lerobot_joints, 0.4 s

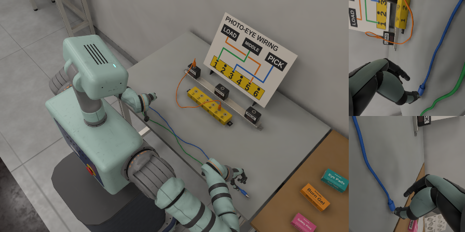R joints 10 66 -45 126 30 -101 82, 350 -389 46, -1 -59 -81, 100 -1 0, 17, tips 13 18 105, 13 61 106, 5 36 62. L joints 34 44 -70 124 53 -141 116, 352 219 47, 1 56 -83, -100 1 0, 18, tips 13 -18 104, 13 -61 105, 5 -36 62. Torso joints 345. Base. Camera -157 -516 1212, 39 41 -83, 73 -69 0
{"right_j1.pos": 9.8, "right_j2.pos": 66.2, "right_j3.pos": -45.0, "right_j4.pos": 125.6, "right_j5.pos": 30.0, "right_j6.pos": -101.2, "right_j7.pos": 82.4, "right_grip.pos": 22, "right_thumb_x.pos": 12.9, "right_thumb_y.pos": 18.4, "right_thumb_z.pos": 104.8, "right_index_x.pos": 12.8, "right_index_y.pos": 60.6, "right_index_z.pos": 105.5, "right_middle_x.pos": 5.4, "right_middle_y.pos": 36.2, "right_middle_z.pos": 62.1, "left_j1.pos": 33.5, "left_j2.pos": 43.7, "left_j3.pos": -69.8, "left_j4.pos": 124.0, "left_j5.pos": 52.8, "left_j6.pos": -141.1, "left_j7.pos": 115.7, "left_grip.pos": 22, "left_thumb_x.pos": 13.0, "left_thumb_y.pos": -18.5, "left_thumb_z.pos": 104.1, "left_index_x.pos": 13.0, "left_index_y.pos": -60.9, "left_index_z.pos": 105.1, "left_middle_x.pos": 5.3, "left_middle_y.pos": -36.4, "left_middle_z.pos": 62.3, "t1.pos": 345.1, "forward.pos": 0.0, "left.pos": 0.0, "turn_left.pos": 0.0}

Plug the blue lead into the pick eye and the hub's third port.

{"right_j1.pos": 9.7, "right_j2.pos": 66.2, "right_j3.pos": -45.2, "right_j4.pos": 125.1, "right_j5.pos": 29.6, "right_j6.pos": -100.5, "right_j7.pos": 82.2, "right_grip.pos": 22, "right_thumb_x.pos": 13.1, "right_thumb_y.pos": 18.5, "right_thumb_z.pos": 104.8, "right_index_x.pos": 12.8, "right_index_y.pos": 59.8, "right_index_z.pos": 105.5, "right_middle_x.pos": 5.4, "right_middle_y.pos": 36.4, "right_middle_z.pos": 61.6, "left_j1.pos": 33.9, "left_j2.pos": 44.3, "left_j3.pos": -70.4, "left_j4.pos": 123.6, "left_j5.pos": 51.9, "left_j6.pos": -139.3, "left_j7.pos": 115.2, "left_grip.pos": 22, "left_thumb_x.pos": 13.1, "left_thumb_y.pos": -18.4, "left_thumb_z.pos": 104.1, "left_index_x.pos": 13.0, "left_index_y.pos": -60.8, "left_index_z.pos": 105.0, "left_middle_x.pos": 5.3, "left_middle_y.pos": -37.1, "left_middle_z.pos": 62.0, "t1.pos": 345.1, "forward.pos": 0.0, "left.pos": 0.1, "turn_left.pos": 0.0}
